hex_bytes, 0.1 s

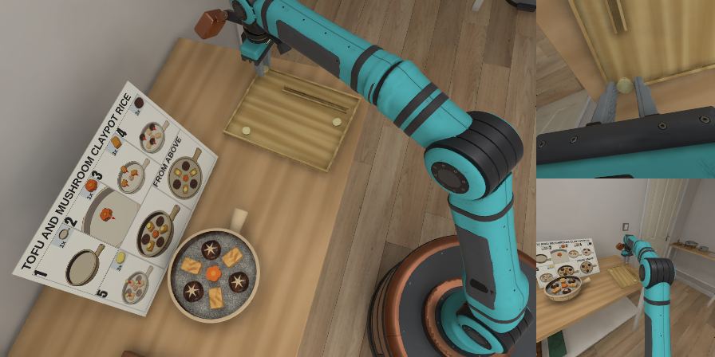R -81 840 699, 0 100 0, -49 0 -87, 26. Camera 898, -7 91 40, 100 8 0

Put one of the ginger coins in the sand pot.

8588A578A7FF801847C9B
